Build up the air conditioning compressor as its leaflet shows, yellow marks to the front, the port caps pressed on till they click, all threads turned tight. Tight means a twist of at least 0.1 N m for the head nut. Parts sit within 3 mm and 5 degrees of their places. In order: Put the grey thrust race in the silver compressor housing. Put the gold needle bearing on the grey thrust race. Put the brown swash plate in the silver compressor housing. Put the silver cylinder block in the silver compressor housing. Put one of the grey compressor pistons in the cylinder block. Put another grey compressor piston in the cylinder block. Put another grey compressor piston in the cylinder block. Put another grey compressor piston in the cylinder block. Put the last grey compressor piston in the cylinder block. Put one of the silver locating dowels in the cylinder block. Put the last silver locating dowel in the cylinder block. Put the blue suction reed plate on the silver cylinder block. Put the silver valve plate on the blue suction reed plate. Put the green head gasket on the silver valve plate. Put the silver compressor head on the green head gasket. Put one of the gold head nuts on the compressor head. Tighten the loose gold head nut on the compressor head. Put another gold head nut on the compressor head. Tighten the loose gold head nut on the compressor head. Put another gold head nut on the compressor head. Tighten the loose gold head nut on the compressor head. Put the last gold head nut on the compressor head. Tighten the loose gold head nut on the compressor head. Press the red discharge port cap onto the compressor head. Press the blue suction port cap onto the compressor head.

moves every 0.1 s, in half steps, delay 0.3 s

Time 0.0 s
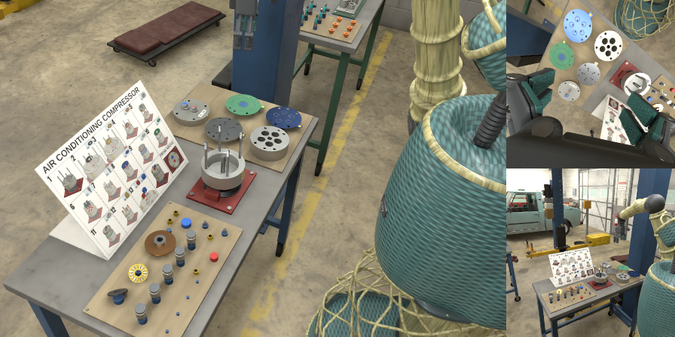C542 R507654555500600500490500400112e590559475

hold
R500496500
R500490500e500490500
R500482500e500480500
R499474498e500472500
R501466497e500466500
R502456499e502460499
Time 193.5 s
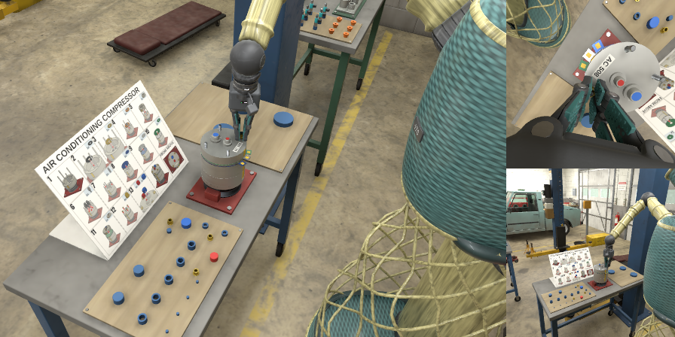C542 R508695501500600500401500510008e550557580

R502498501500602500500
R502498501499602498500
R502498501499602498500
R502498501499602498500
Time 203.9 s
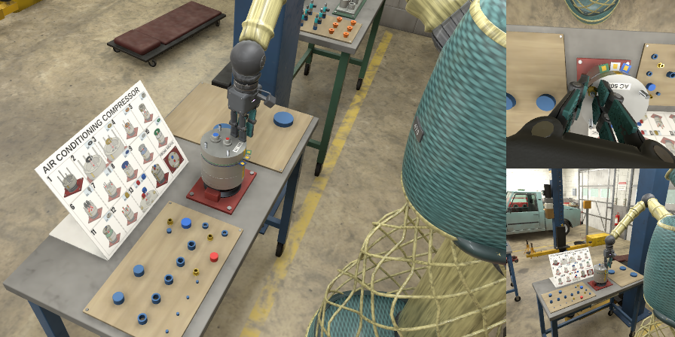C542 R509695501500600500456500410018e551560582

R504500499502398501500
R504500499502398501500
R504500499500418500500e505512509
R502500501500458500500
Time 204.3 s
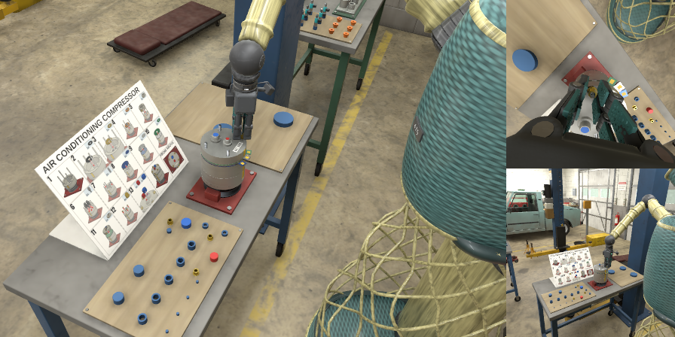C542 R508695501500600500522500403018e552561583

hold
hold
hold
R501500498499544498482
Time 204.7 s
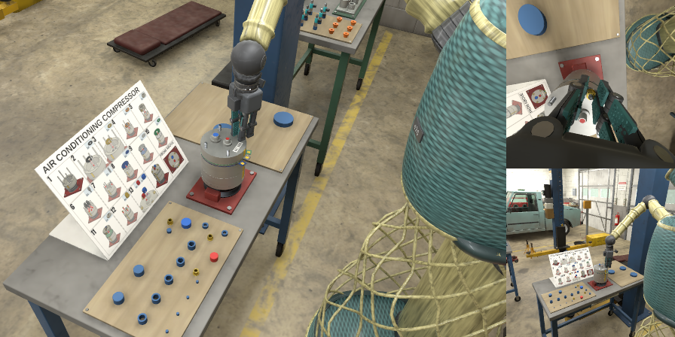C542 R509695502499600500565500424018e552562585

R499500498499586498500
R499498498500600500500
R496498501500604500500
R497498503500602500500
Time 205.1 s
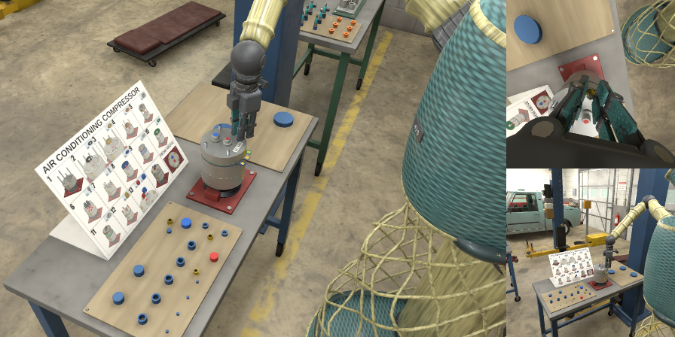C542 R509695501500600500546500411014e552562584

R497498503500602500500
R495498505500602500500
R495498505500602500500e502492499
R498496507502604499500
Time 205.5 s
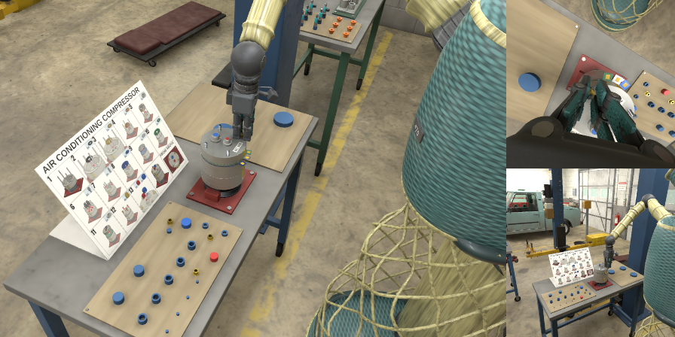C542 R509695500500600500461500408012e551560582

R498496507502604499500
R498496507502602499500
R500496508502602499500
R500496508502602499500
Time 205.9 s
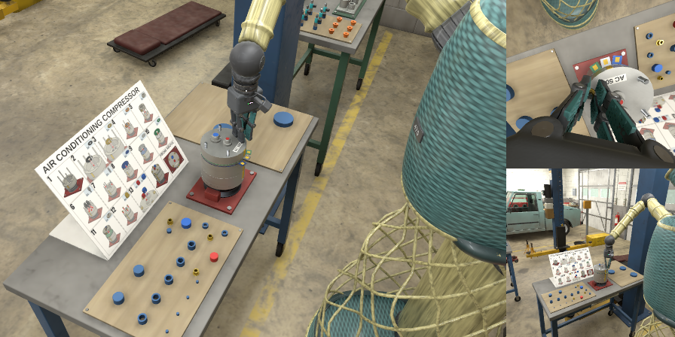C542 R509695500501600499408500462012e550558580

R502496508502604499500e499486490
R503496505502604499500e497490488
R504496505501604498500
R505496505501602498500
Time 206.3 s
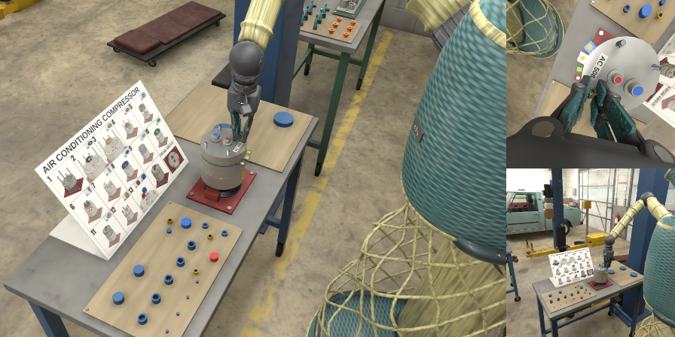C542 R508695500500600499404500528012e550556579

R505496503501602498500
R507496502501602498500
R506494500499602498500
R506494500499602498500
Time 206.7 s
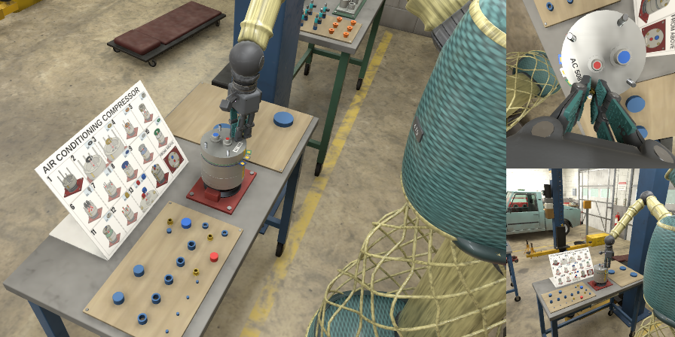C542 R508695500499600500452500588012e549554577

R506494498499602498500
R505494496499600498500
R505494496499584498500
R505494495499568498500
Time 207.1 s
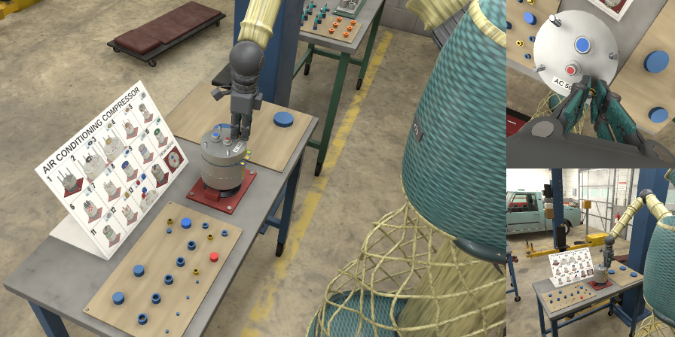C542 R508695501499600500528500596012e548550573

R505494495498558499500
R504494493498556499500
R504494493498556499500
R502494493498556501500
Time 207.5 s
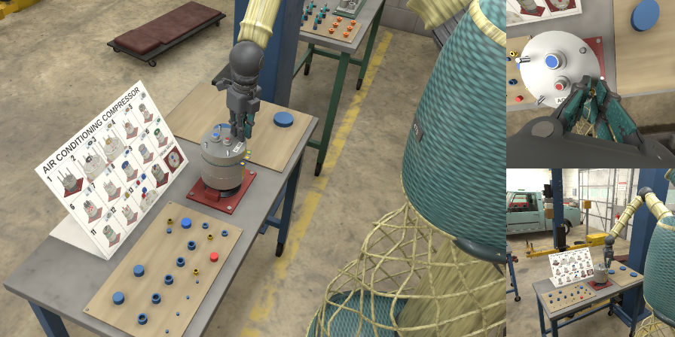C542 R508695501500600501578500563012e547547569

R502492491498556501500
R502492491498558499500
R502492491498556499500
R500492492498552501500
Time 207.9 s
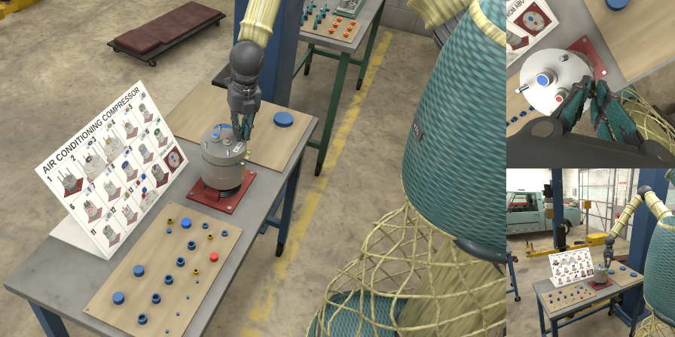C542 R508695501500600501598500519012e547543564

R499492490498532501500
R499492490498512501500
hold
hold
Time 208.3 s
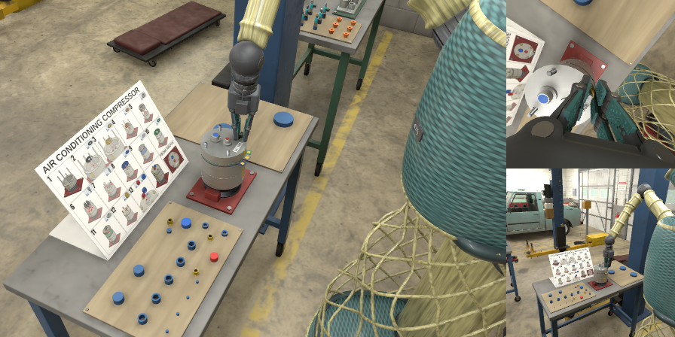C542 R508695501501600501599499485012e546541561

R501498498500500500500
hold
hold
hold
